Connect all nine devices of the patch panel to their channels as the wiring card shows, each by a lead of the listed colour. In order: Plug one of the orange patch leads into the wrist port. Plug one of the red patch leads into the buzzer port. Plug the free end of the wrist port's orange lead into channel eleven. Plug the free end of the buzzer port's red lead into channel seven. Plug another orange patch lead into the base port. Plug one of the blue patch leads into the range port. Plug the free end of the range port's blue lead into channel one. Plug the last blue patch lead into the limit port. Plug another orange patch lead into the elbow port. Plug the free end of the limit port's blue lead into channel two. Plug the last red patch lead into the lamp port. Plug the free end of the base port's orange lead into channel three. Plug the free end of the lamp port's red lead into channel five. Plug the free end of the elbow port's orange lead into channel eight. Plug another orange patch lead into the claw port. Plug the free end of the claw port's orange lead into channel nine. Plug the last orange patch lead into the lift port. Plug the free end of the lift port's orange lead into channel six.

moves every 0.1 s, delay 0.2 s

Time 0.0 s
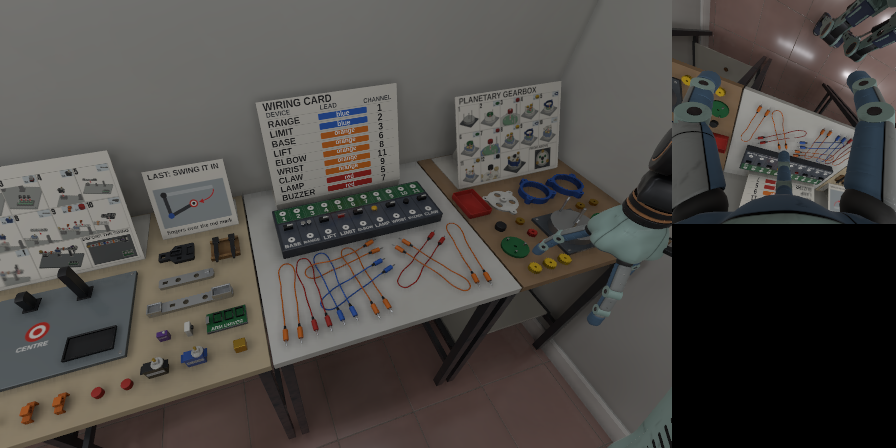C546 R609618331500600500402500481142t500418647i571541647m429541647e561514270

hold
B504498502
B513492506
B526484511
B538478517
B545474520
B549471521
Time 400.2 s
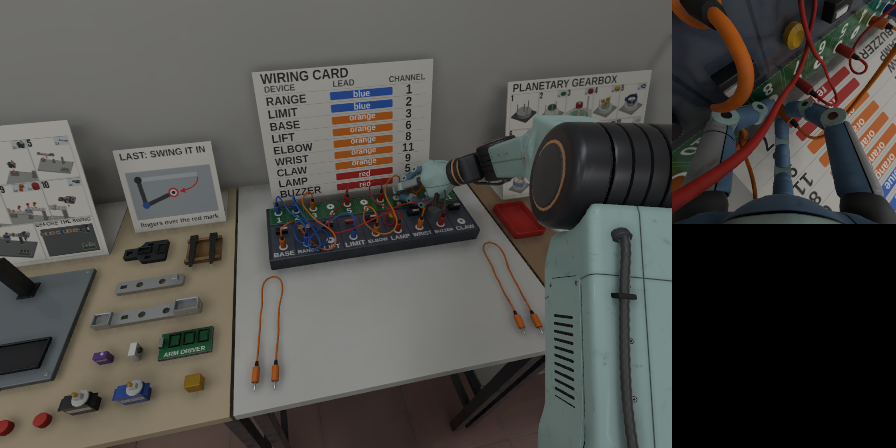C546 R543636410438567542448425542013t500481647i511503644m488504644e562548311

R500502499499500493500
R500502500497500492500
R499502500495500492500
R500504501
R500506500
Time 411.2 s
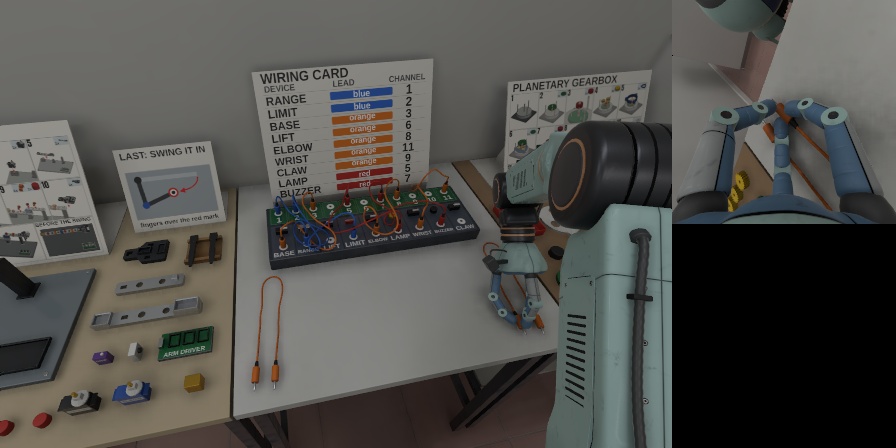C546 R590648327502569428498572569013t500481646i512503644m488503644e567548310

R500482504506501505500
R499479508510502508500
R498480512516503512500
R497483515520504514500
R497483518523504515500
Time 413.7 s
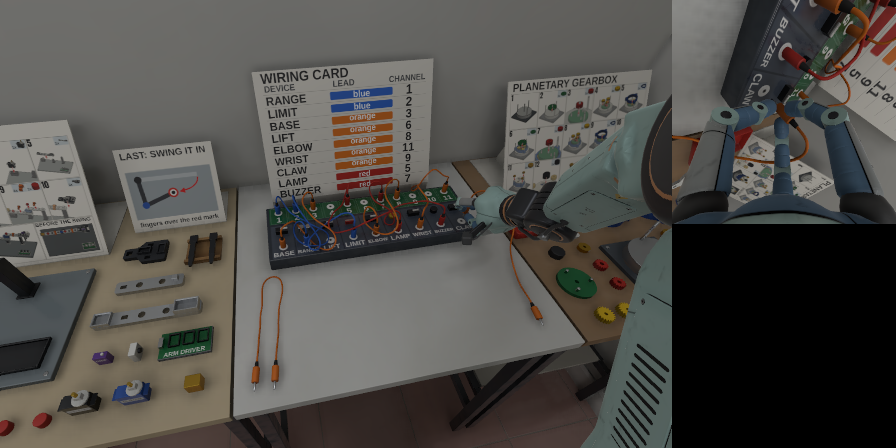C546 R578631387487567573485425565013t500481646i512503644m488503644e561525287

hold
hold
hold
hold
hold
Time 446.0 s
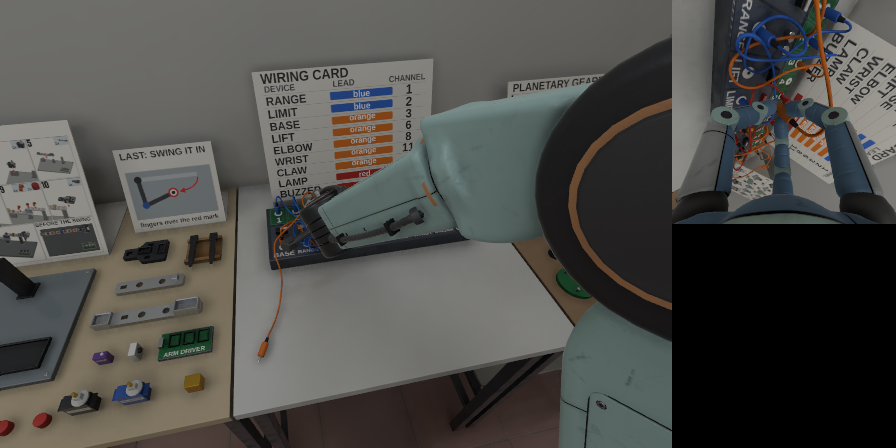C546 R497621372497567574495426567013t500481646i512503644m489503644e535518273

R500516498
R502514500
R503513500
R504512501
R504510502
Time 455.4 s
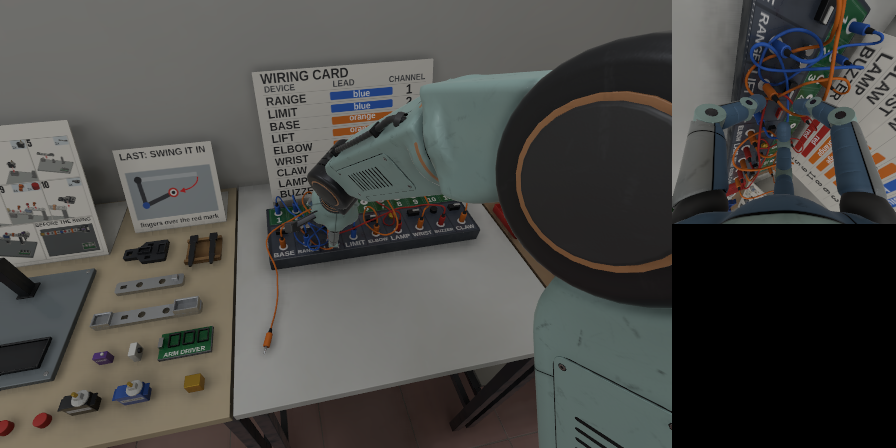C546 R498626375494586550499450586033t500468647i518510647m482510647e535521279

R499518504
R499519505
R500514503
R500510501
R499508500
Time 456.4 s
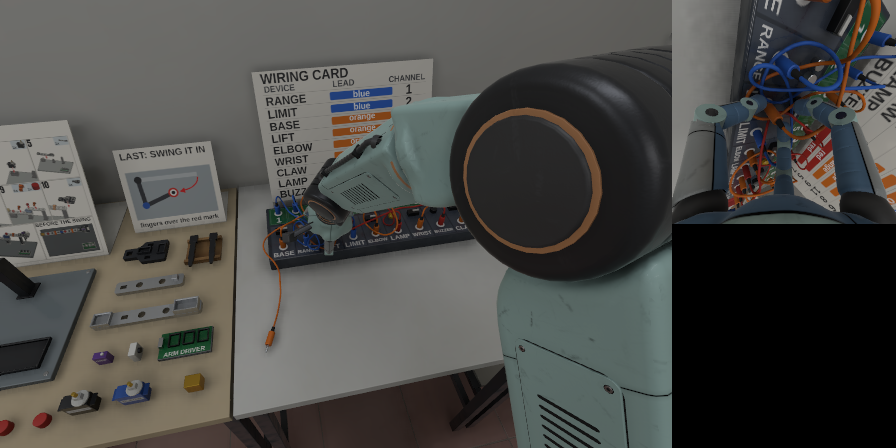C546 R495635377494586550499450586033t500469646i517511647m482510647e531526285

R490496502t500496501
R494488498
R499480493t500499500
R507481484505500501500t500502500
R514485477509501501500t500502499
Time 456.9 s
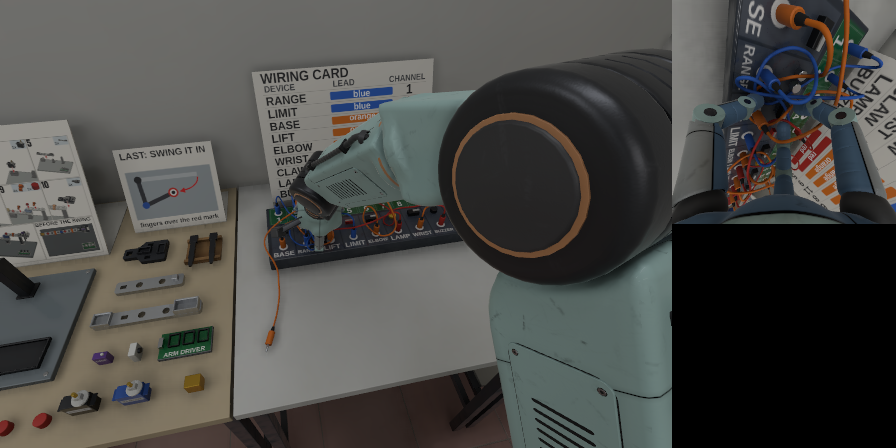C546 R491632377494586550499450586035t500465647i517511646m481510647e530526285

R517489473511500501500t500502499
R517492472511500501500
R512494478508500502500
R504498490504500501500
hold
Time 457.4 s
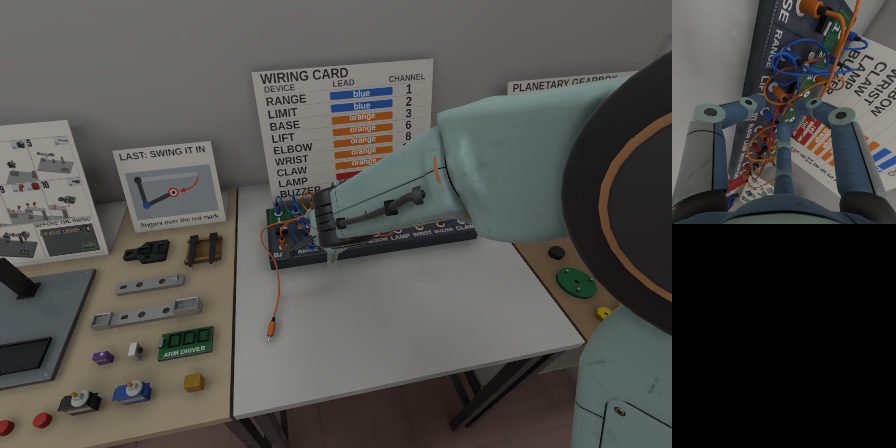C546 R498624364492577564500436577034t500468646i517511647m482510647e537517272

R500501501
hold
R500505503t500511500i500499500
R499516508
R498521512t500503500i499498499m502499499
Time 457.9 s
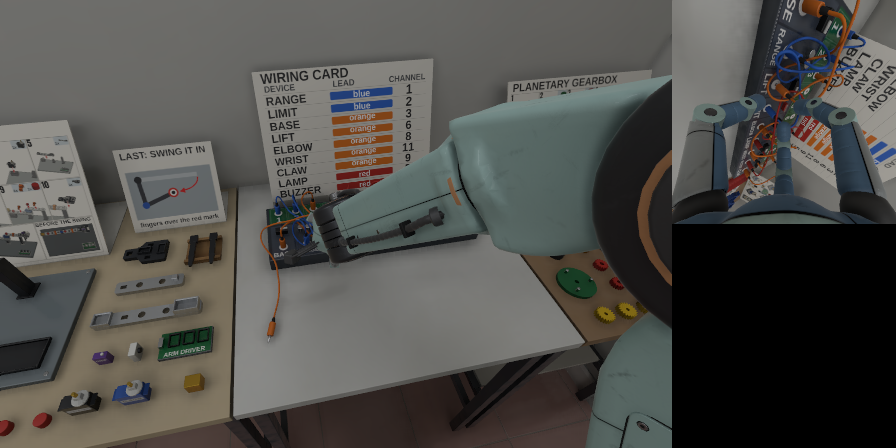C546 R499624363492575565501434575033t500468646i517511647m482510647e538516269

R498518513t500504498i491494496m510494496
R498511512t500503500i501500500m501500500
R499506512t500507498i494497497m506497497
R499503511t500511496i490494494m510494494
R498501510t500500501i503502502m496502502
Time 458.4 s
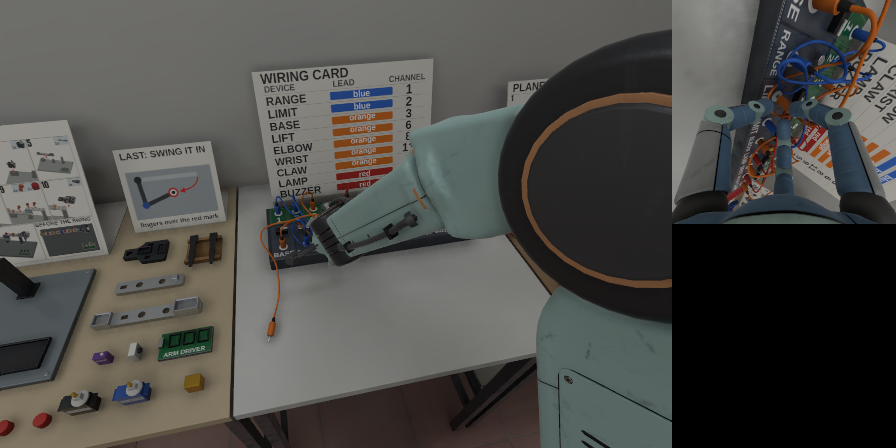C546 R498633369492575565500435576020t500479646i514508645m486508645e534520277

R498501507i507504503m493504503
R499500504i510506505m491506504
Ri505503502m496503502
hold
hold
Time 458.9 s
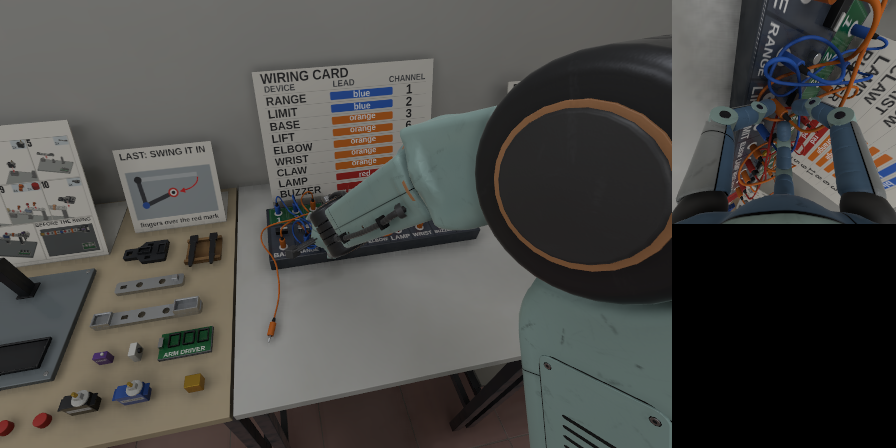C546 R497634373492575565500435576024t500480646i517510646m483510646e533522280

R500499500
R500498500
R500500500
R500503500
R500502500
R500499500
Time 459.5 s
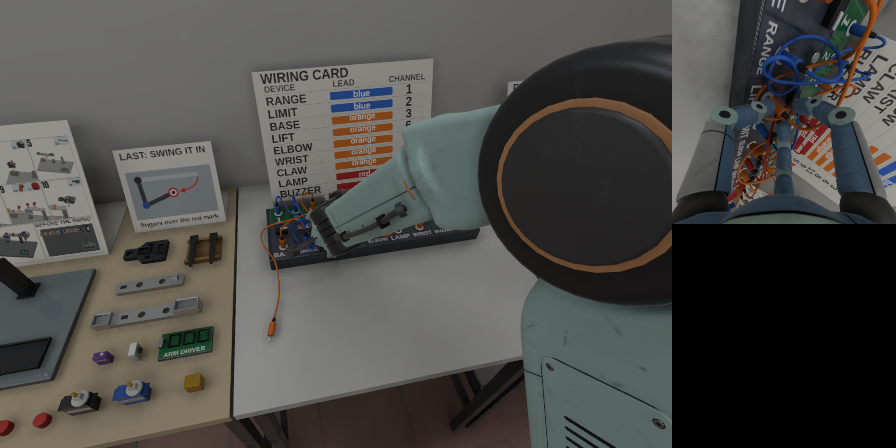C546 R497633373492575565500435576026t500480647i518510647m482511647e533522280

R500498500
hold
hold
Rt500503500i492495500m508495500
Ri483490491m517490491
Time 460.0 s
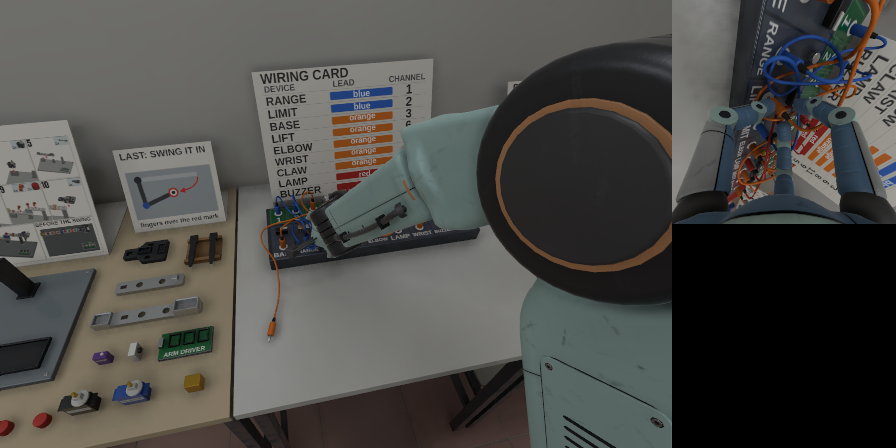C546 R497633373492575565500435576026t500480647i518510647m482511647e533522280

Ri483490491m517490491
Ri484491490m516490490
R500500500t500504499i484492489m516491489
Rt500506498i483493488m516492488
Rt500509497i484494489
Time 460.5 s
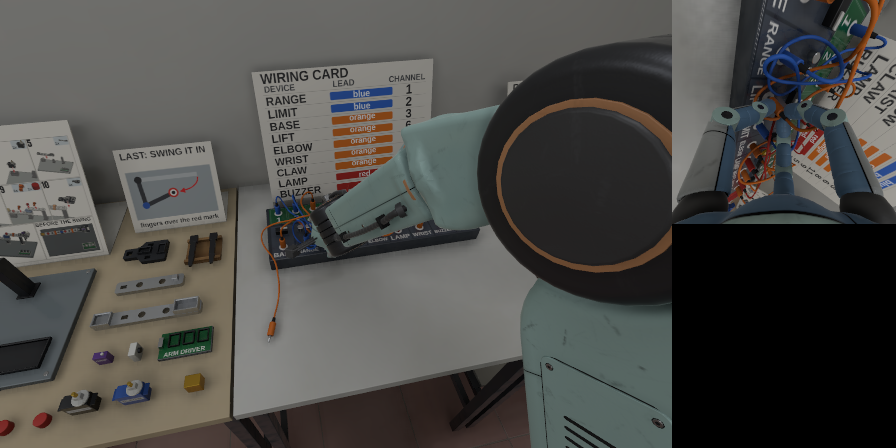C546 R497633373492575565500435576009t500480647i509503643m492504643e533522280

Rt500511496
Rt500514495
R500500501t500515494m515493490
hold
hold
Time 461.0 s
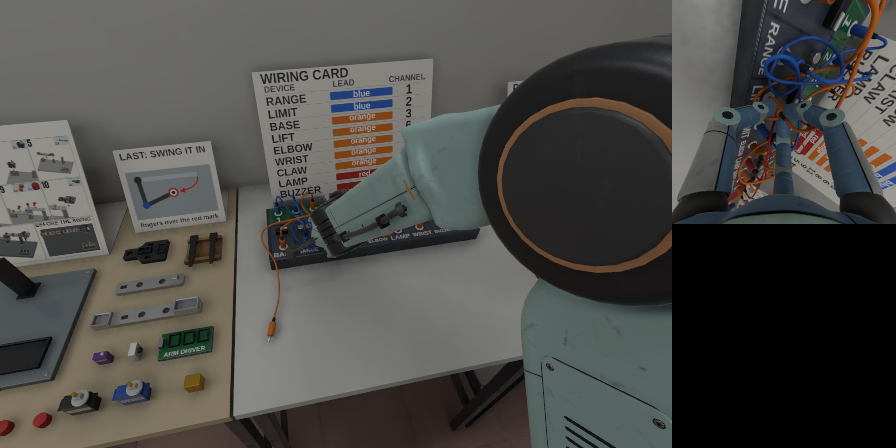C546 R497633373492576565500435576008t500481647i508503643m492504642e533522280

R500502503
R499505505
R499508505t500501499
R499511505
R499511504t500499500i484491489
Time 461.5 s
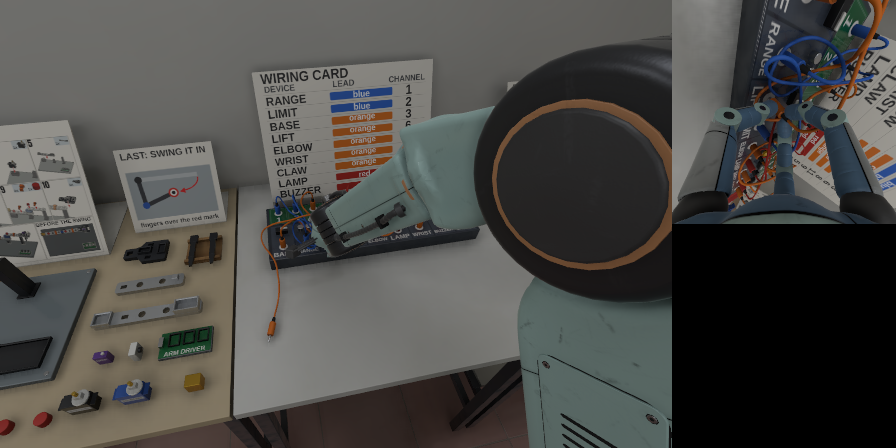C546 R497634374492575565500435576008t500483646i508505643m493506643e532523282

R499511504
Rt500502501
R499507503t500504501
R500503502500500500500
R500500502
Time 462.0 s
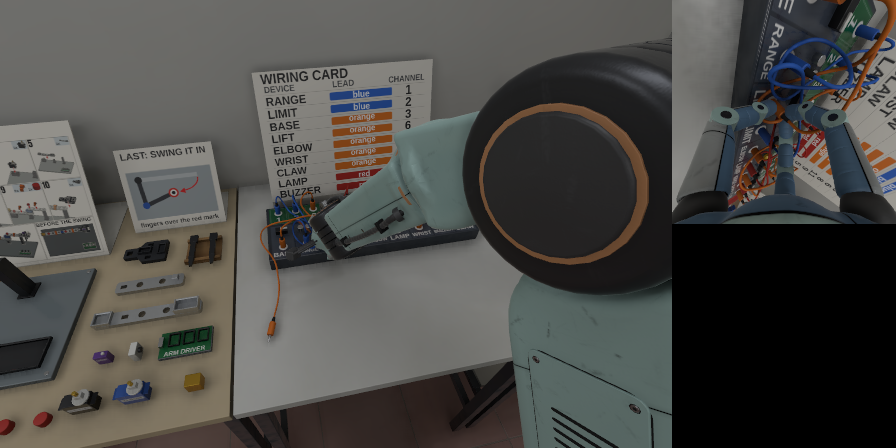C546 R497636374492575565501434576009t500482646i508505643m493507642e532524283

R499500502
hold
hold
hold
hold
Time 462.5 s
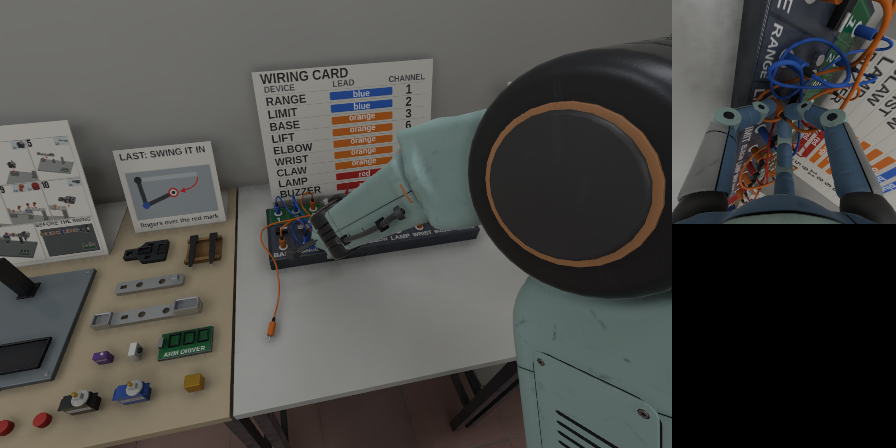C546 R497635374492575565501435576009t500481648i509504643m492505643e532523282

hold
hold
hold
R500501502t500499498i511508504m488506504
Ri513509505m486507505
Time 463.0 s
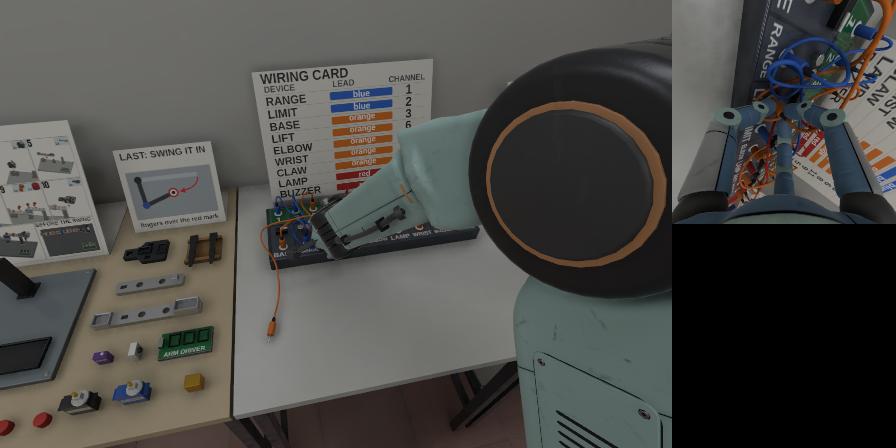C546 R497635374492575565501435576009t500481648i509504643m492505643e532523282

R499501502t500498498i514510505m485508505
Ri507504502
Ri500500499m499500500
Ri496498498m504498498
R500500499t500504499i492495497m510495496
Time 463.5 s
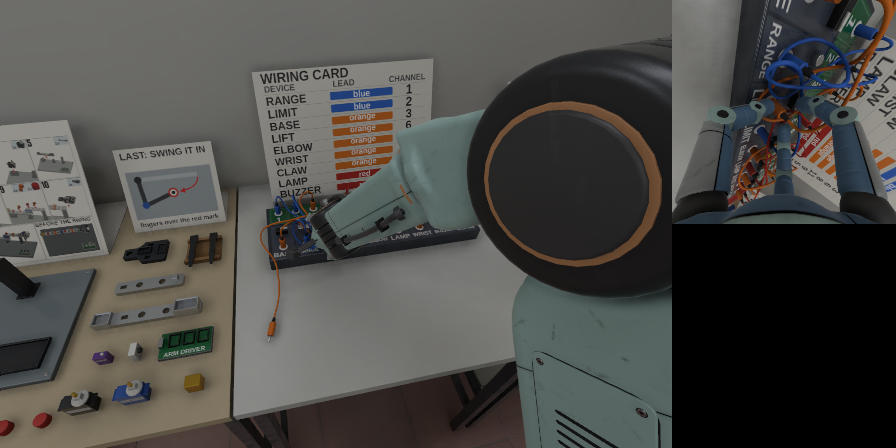C546 R497635374492575565501435576032t500479646i521512648m478513648e532523282

R500500498t500506498i490494496m511494495
R500499498t500506498
R500498499t500498502i503502502m497502502
Rt500496502m494503503
Rt500495503m493504504
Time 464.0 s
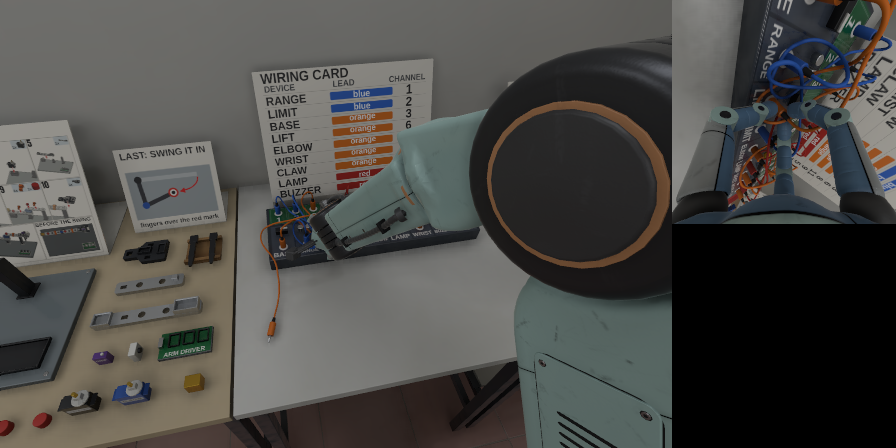C546 R497635373492575565501434575013t500483645i511506643m488507644e532523281

Rt500498501i503502501m497501501
hold
R501499500t500503499i498499499m503498499
R501495498i499499500m502499500
R501490495
R500484491
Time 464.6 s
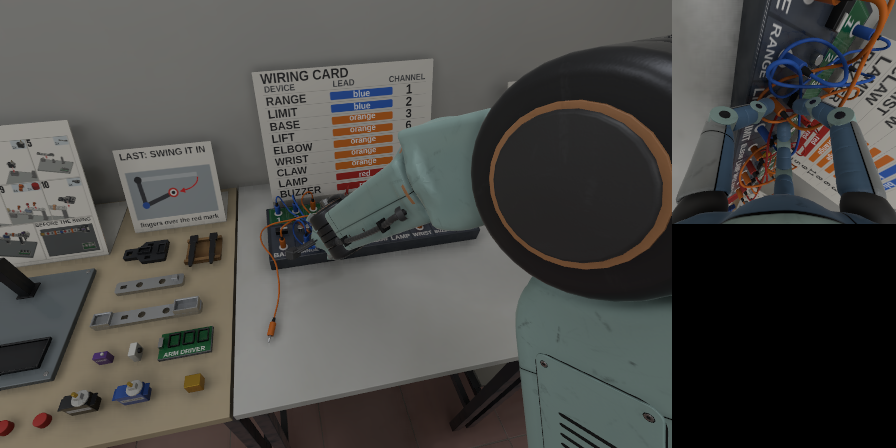C546 R497634373492575565501434575025t500479647i517510647m482510647e533523281

R499482488499501498500
R495484483497504495500
R490490478494507492500
R483498476489509489500
R480505476485511487500
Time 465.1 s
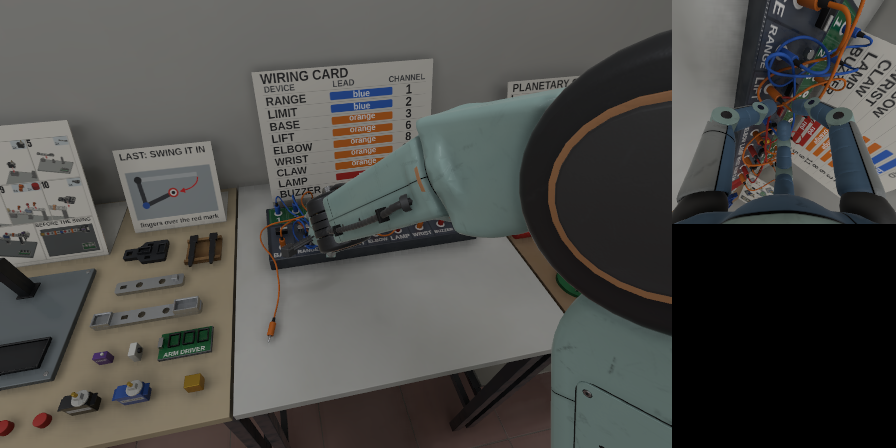C546 R497626368496576564500436576022t500481646i516509647m484509647e535519274

R479508477481512487500
R480509480478512490500
R482508482476510494500
R484507484475508498500
R485506486474507501500
